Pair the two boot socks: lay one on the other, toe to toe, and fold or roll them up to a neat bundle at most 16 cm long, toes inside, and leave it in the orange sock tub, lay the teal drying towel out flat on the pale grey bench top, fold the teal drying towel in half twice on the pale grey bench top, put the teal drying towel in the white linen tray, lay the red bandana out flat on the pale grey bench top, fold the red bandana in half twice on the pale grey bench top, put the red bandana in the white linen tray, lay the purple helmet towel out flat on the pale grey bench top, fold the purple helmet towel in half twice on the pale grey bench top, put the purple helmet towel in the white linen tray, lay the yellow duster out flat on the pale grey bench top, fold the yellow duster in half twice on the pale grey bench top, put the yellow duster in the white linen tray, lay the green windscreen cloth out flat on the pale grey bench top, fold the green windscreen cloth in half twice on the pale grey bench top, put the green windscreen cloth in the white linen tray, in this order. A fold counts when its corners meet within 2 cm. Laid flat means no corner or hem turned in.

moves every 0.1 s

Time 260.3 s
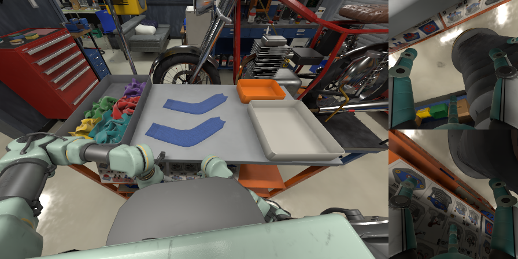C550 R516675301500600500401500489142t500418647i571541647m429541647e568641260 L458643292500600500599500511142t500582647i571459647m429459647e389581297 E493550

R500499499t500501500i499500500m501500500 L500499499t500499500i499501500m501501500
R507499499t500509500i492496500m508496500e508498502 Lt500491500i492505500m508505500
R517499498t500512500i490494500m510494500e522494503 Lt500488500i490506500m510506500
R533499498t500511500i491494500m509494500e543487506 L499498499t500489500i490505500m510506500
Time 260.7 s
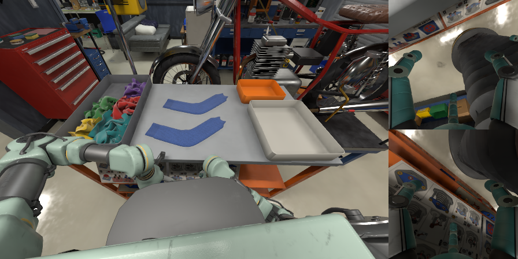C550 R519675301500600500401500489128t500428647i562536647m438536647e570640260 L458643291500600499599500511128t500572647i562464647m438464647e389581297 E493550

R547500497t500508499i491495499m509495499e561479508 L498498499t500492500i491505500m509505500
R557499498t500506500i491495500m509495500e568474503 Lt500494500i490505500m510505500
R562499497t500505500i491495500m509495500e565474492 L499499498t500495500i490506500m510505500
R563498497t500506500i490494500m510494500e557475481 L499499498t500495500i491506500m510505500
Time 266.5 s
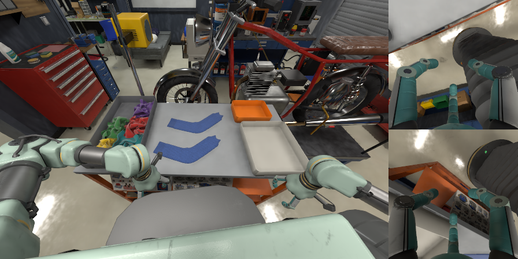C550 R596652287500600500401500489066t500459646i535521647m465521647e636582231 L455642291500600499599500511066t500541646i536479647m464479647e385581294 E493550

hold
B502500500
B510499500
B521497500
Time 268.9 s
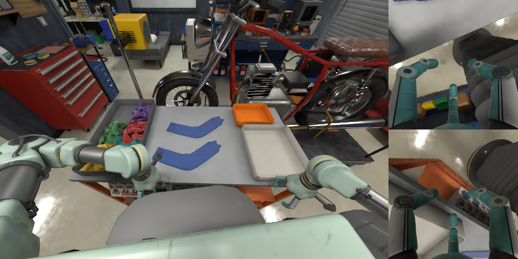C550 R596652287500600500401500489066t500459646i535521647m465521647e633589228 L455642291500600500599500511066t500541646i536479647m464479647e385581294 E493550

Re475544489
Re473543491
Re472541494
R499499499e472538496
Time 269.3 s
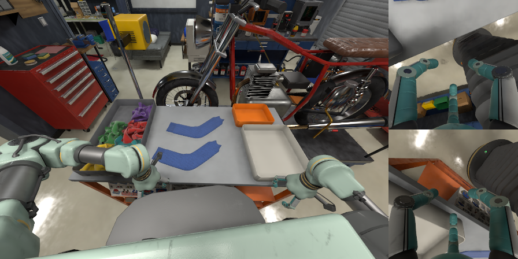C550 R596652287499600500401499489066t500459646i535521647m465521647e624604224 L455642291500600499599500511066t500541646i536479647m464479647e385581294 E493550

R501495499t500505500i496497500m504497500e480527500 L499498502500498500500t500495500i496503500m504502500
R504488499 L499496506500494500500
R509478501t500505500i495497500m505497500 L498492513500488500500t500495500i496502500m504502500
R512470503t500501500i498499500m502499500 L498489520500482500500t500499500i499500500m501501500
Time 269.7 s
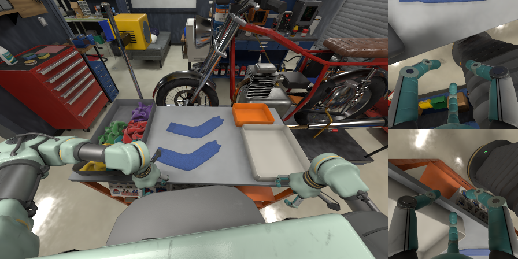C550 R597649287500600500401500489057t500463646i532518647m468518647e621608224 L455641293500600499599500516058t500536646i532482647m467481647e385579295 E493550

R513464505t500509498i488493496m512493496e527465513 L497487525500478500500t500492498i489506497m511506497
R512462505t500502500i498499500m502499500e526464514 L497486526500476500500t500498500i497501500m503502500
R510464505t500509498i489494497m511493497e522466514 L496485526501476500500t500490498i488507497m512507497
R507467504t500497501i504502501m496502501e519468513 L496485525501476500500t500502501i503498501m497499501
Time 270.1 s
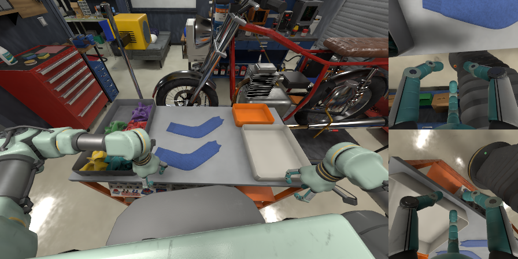C550 R601637289500600500401500489040t500470645i524514645m476514645e629597227 L454637302500600499590500543041t500529645i524486645m476486645e384574296 E493550

R504470505i504502501m496502501e516472514 L496486524501476500500m497498501
R502474505e514475514 L496487523500475500500
R499477507500499500500e512477517 L496488521500475500500
R496479510500497500500 L497487520500476500500
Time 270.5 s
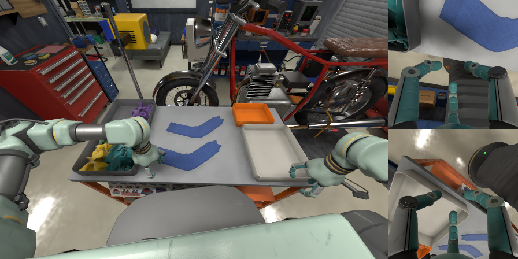C550 R602629291500600500401500489051t500466646i529516646m471516646e634589231 L453633309500600499577500564051t500533646i529483646m471483646e384569298 E493550

R492481513500496500500 L497487518500476500500
R489483517500495500500 L496487517500476500500
R485484521500495500500 L495489516500476500500
R482485525500495500500 L495488515501476500500
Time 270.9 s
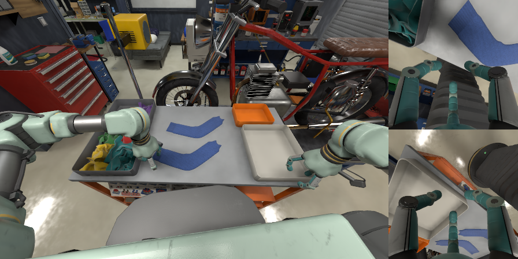C550 R599624298500600500401500483051t500466646i529517647m471517647e637581240 L452629316500600499554501584051t500533646i529483646m471483647e384564299 E493550

R481486525500496500500 L495490513501478500500
R483489522501497500500e504470537 L496491511501481500500
R485491519501497500500e502472531 L496493508500484500500
R486493517501497501500 L497493507500486500500
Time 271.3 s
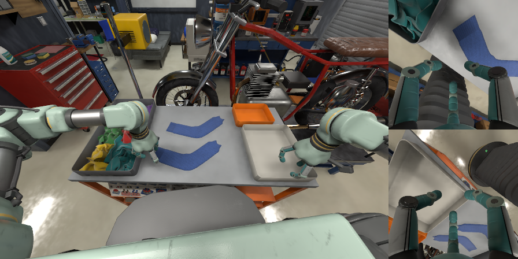C550 R593621305500600500402500479051t500466646i529517647m471517647e639571252 L451627320500600500535500594051t500533646i529483646m471483647e385560299 E493550

R487493515 L498493506500488500500
R488494514500498501500 L498495506500488500500
R487495513500498500500 L497496506500489500500
R487495514500498500500 L497495506500489500500
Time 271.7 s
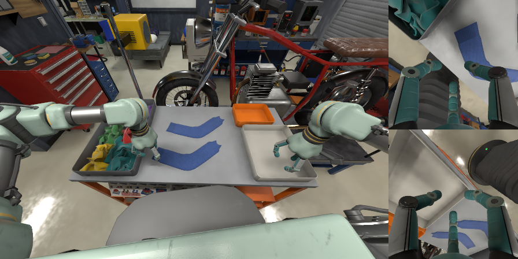C550 R590619310500600499403500477051t500466646i529517647m471517647e639567260 L451626322500600500522501598051t500533646i529483646m471483647e385559299 E493550

R484495517501497500500 L497494507500487500500
R480494522501496500500 L497493510500483500500
R476494527501495500500 L497492513500480500500
R475493531500494500500 L497491516501477500500
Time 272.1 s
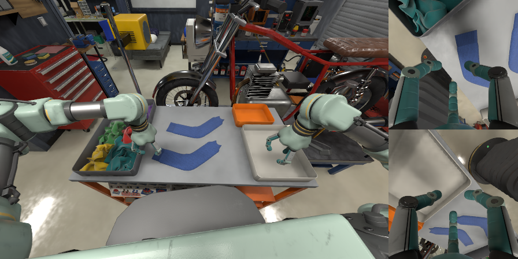C550 R583618318500600500404500473051t500466646i529517647m471517647e634575270 L450624326500600499503501600051t500533646i529483646m471483647e385556300 E493550

R474492532500494500500 L497490518501476500500
R472492532500493500500 L498490519501476499500
R471493532501493500500 L499490519500476499500
R469494531501493500500 L500490519500476500500
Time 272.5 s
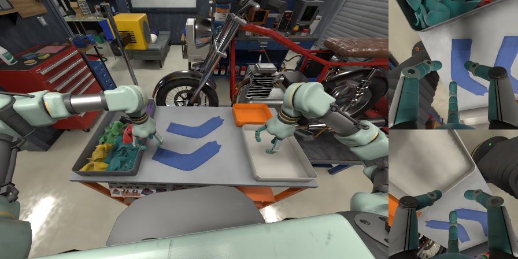C550 R575616329500600499406499466051t500466646i529517647m471517647e626579284 L450621333500600500476500597051t500533646i529483646m471483647e387553301 E493550

R469495531501493500500 L500490519500475500500
R468495531500493500500 L501490519500475500500
R469495532500492500500 L501490520500475500500
R470496532500493500500 L500492520500476500500
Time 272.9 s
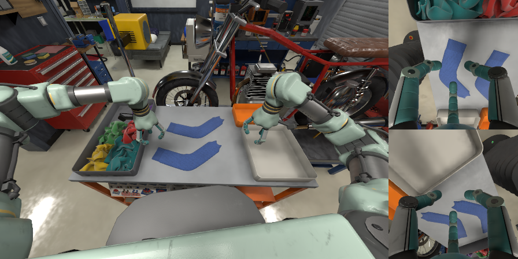C550 R565615339500600499409499458051t500466646i529517647m471517647e617580296 L451618340500600499450501587051t500533646i529483646m471483647e390549303 E493550

R472497532501493500500 L500493521501476500500
R473498532501493500500 L500494521501476500500
R474499533501492500500e463509529 L502495521501476500500
R475499533501492500500e462509527 L503495521500476500500
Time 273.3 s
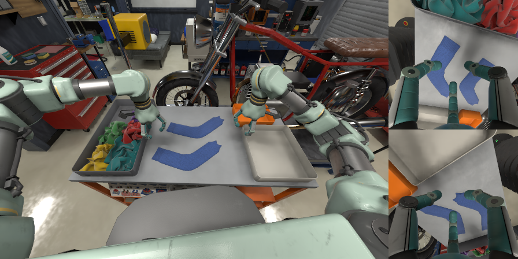C550 R557615351500600499413499451051t500466646i529517647m471517647e607581306 L451616347500600500429500570051t500533646i529483646m471483647e394546305 E493550

R476500532501492500500e461509525 L504496521500476500500
R477499532501493500500 L504496522500476500500
R477499532501493500500 L504496522501476500500
R477499532501493500500e464497522 L504497522501475500500
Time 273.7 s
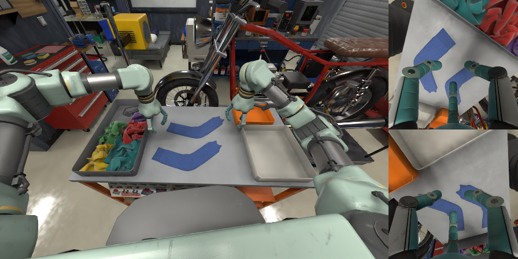C550 R550615360500600499417499444051t500466646i529517647m471517647e596583313 L452616354500600500414500551051t500533646i529483646m471483647e399545308 E493550

R479498530501493500500e467493521 L505498520501477500500
R483497526501494500500e473492517 L504498517500481500500
R488497518 L503498511500487500500
R493497510 L501498505
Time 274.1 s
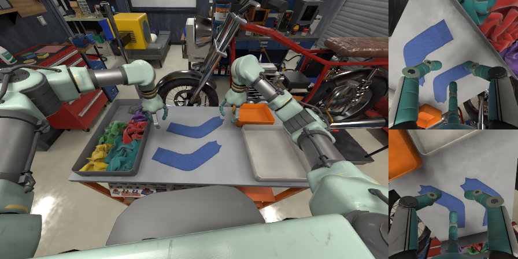C550 R544615370500600499421499439051t500466646i529517647m471517647e587580319 L454615360500600500404500529051t500533646i529483646m471483647e404543310 E493550

hold
hold
hold
hold
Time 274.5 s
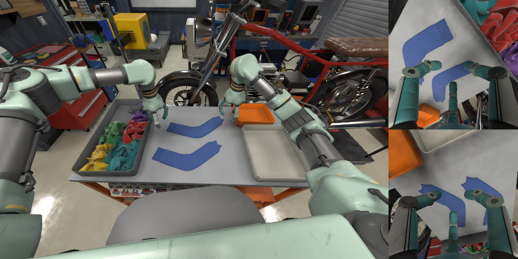C550 R543615371500600500421500438051t500466646i529517647m471517647e586580320 L454615361500600500404500528051t500533646i529483646m471483647e404543310 E493550

hold
B504499500
B509499500
L500499500500499500500 B512498500
hold
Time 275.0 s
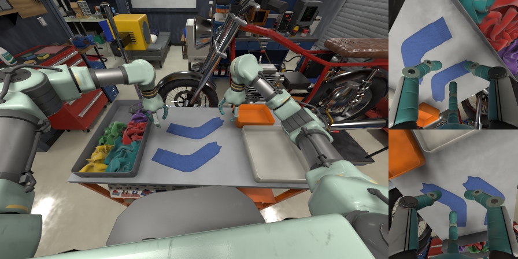C550 R543615371500600500421500439051t500466646i529517647m471517647e586580321 L454615361500600500404500528051t500533646i529483646m471483647e405543311 E493550

hold
hold
hold
L499497495
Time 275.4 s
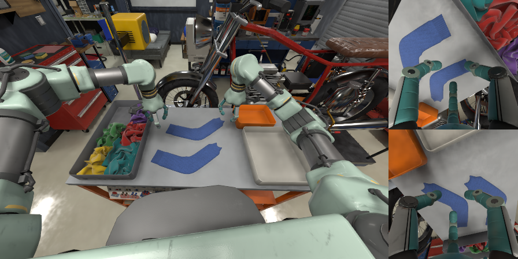C550 R543615370499600500421500439051t500466646i529517647m471517647e587580319 L454615360500600500404500527051t500533646i529483646m471483647e404543310 E493550

hold
hold
hold
hold
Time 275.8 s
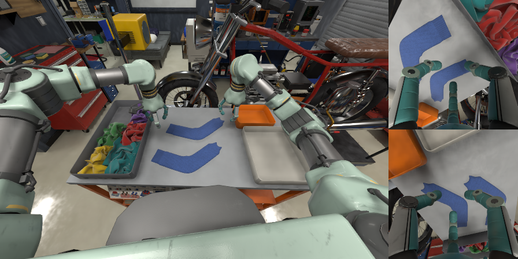C550 R543615371500600500421500439051t500466646i529517647m471517647e586580320 L454615361500600500404500527051t500533646i529483646m471483647e405543311 E493550

R500498497
hold
hold
hold
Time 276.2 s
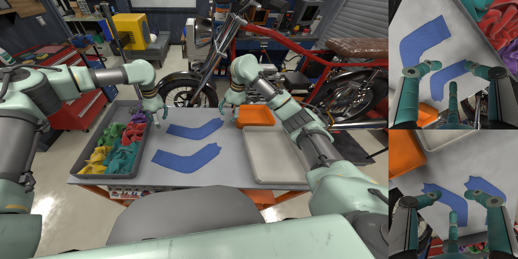C550 R544615371500600500421500438051t500466646i529517647m471517647e586580319 L454615361500600500404500527051t500533646i529483646m471483647e404543310 E493550

hold
R499502499e495505502 L500503499e503506502
R499508499e496511501 L500508499e503512502
R499517498e496519501 L500517498e503521502
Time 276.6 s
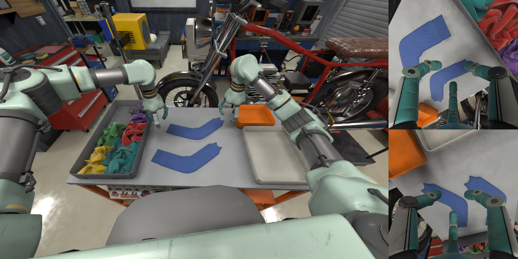C550 R543615371500600500421500439051t500466646i529517647m471517647e586580319 L454616361500600500404500527051t500533646i529483646m471483647e405543310 E493550

R500525498e496527501 L500525498e503528502
R500530498e495533500 L499531498e503533502
R500529498e495532501 L499530499e503533502
R499527499e495530501 L499527499e502531501
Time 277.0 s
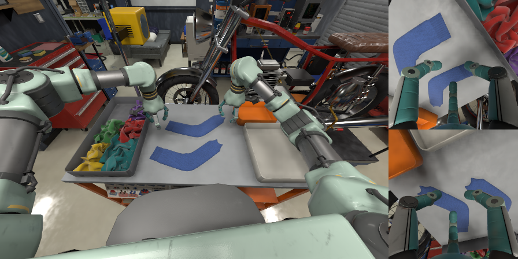C550 R544617371499600500421500439051t500466646i529517647m471517647e586582319 L454617361500600500404500527051t500533646i529483646m471483647e405544311 E493550

R499524499e496527502 L500524499e502529501
R499525498e496528502 L500525498e502530501
R500526498e496529502 L500526498e503530501
R500527498e496530501 L500528498e503531501
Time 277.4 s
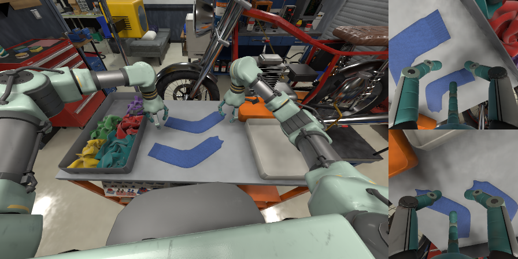C550 R543617371500600500421500439051t500466646i529517647m471517647e586583319 L454617361500600500404500527051t500533646i529483646m471483647e405546311 E493550

R500525499e496529501 L499526499e503529501
R500522499e496526502 L500523499e503528501
R500516499e497521503 L499516499e503523501
R500509498
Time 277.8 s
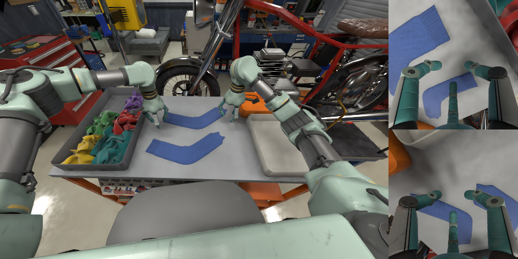C550 R543616371499600500421500438051t500466646i529517647m471517647e586581319 L454616361500600500404500527051t500533646i529483646m471483647e405544311 E493550

hold
hold
L500500498
hold
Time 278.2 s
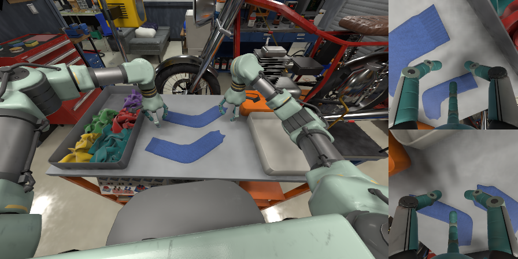C550 R544614371500600500421500439051t500466646i529517647m471517647e586580320 L454615361500600500404500527051t500533646i529483646m471483647e404543310 E493550

hold
R499499501i499500500m501500500 L500500500
R497499508t500503499i496498499m504498499e489499505 L502500507t500497499i497502499m504502499
R494500517501500500500t500511497i486492495m514492495e482496508 L505500515501500500500t500489497i487508496m514508495
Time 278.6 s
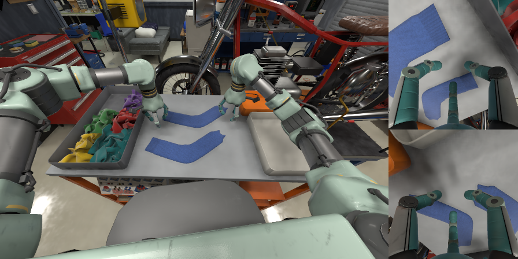C550 R544615371500600500421500439051t500466646i529517646m471517647e586580320 L454615361500600500404500527051t500533646i529483646m471483647e405543311 E493550

R490503530502500500500t500503499i496497499m504497499e471494513 L509504527t500497499i496503499m504503499
R487507541503500500500t500511497i487492495m513492495e459496515 L513508536502500500500t500489497i487508495m513508495
R486513547t500495502i507504503m493504503 L515514541503500500500t500505502i506497503m493496503
R487518547503500500500 L515517543i506496503
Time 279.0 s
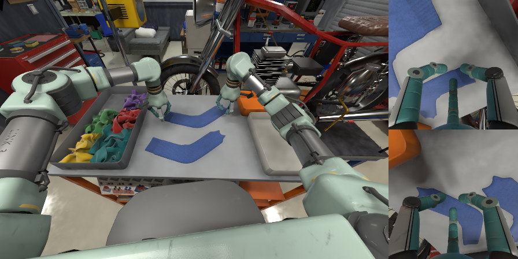C550 R540617384499600502421500439028t500475644i518510643m482510643e575578324 L458618372500600501404500527028t500524644i519489643m482490643e415547315 E493550

R488524543 L514522541503501499500
R489528539 L512526536
R491527530 L509526527
R494522521 L506522518
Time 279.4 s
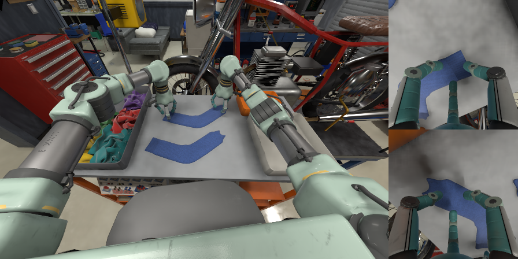C550 R536626397499600502421500439047t500468647i527515647m473516647e558575328 L462626385501600503404500528047t500531646i527484647m473484647e431556318 E493550

R497513511 L502514509
hold
hold
hold
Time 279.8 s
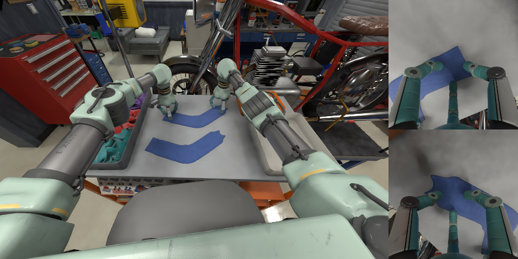C550 R536630401499600503421501439047t500468647i527516647m473516647e551571329 L463630388501600503404500528047t500531647i527484647m473484647e438560319 E493550

hold
hold
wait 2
L499498495
hold
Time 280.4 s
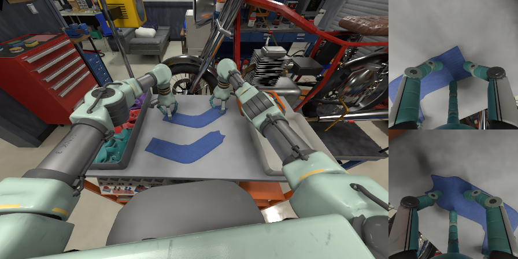C550 R536630401499600504421502439047t500468647i527516647m473516647e551572329 L463630388501600503404500528047t500531647i527484647m473484647e438560319 E493550

hold
L500498496
L500498496
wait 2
R500501495 L499502497
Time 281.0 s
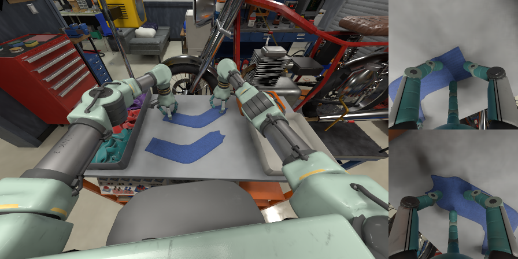C550 R536630401499600504421502439047t500468647i527516647m473516647e551572329 L463630387501600504404500528047t500531647i527484647m473484647e437560319 E493550

R500504495 L499505497
L500506497
hold
hold
